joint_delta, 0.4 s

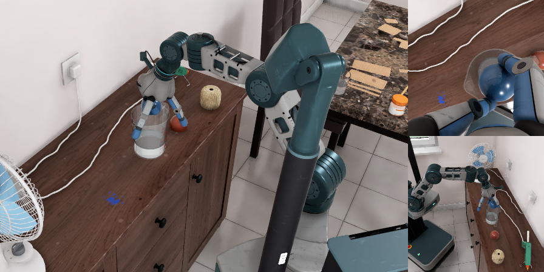R joints 29 -64 34 66 -10 58 159, 638 275 982, 24 29 -93, -36 -86 -36, 73, tips 0 34 137, 64 0 163, 0 126 136, -125 0 136. Torso joints 530. Camera -610 539 1930, 73 -27 -63, -29 -95 8

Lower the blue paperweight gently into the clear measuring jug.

R527463535525532447474505t500495505i482500500m500500500r500500500
